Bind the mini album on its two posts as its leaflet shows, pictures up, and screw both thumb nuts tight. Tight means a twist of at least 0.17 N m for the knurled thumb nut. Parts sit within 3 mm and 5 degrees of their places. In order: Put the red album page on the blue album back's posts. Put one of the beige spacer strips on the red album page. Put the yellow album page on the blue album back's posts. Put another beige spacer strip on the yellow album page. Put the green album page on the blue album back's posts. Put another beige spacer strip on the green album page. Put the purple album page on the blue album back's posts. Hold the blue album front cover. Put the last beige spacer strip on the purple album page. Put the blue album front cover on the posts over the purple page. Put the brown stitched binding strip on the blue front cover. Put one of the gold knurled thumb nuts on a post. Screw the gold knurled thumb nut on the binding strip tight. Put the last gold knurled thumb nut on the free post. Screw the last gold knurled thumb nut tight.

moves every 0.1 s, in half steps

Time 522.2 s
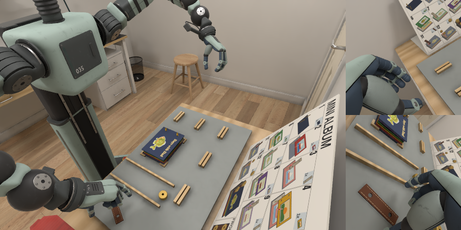C539 R451622312500600500587500549059t513490603i513588603m505536563r492533558e369543302 L530588422477591465417500556030t513482604i518439605m503439605r489439602e481524509

Rt500499500
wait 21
Rt500502501i500498501
R498502501t500509501i500490499
R499506503t500511497i500487494
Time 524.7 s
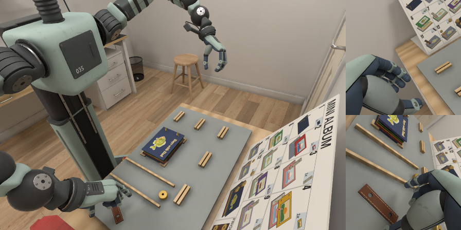C539 R451623312500600500587500549056t513492604i513585604m505536563r491533556e369543302 L530588423477591465417500556030t513482604i518439605m503439605r489439602e481524509

R500512504t500513491i500487490
R500514504t500511488i500490489
R500516504t500510490i500491493
R500518504t501510494i501491497
